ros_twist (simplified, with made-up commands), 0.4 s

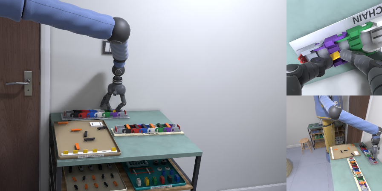R 925 -284 51, 14 11 -98, -42 91 4, 47, tips 0 -14 175, 15 20 179, -15 91 178. Base. Camera -618 -1371 717, 83 48 -29, 52 -85 10

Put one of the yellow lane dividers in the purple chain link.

twist: {linear: {x: -0.004, y: -0.001, z: -0.002}, angular: {x: 0.00, y: 0.00, z: 0.00}}
gripper: {position: 0.033}
thumb: {thumb_x: 0.000, thumb_y: 0.000, thumb_z: 0.000}
index: {index_x: 0.000, index_y: 0.000, index_z: 0.000}
middle: {middle_x: 0.000, middle_y: 0.000, middle_z: 0.000}
cmd_vel: {linear: {x: 0.000, y: 0.000}, angular: {z: 0.000}}
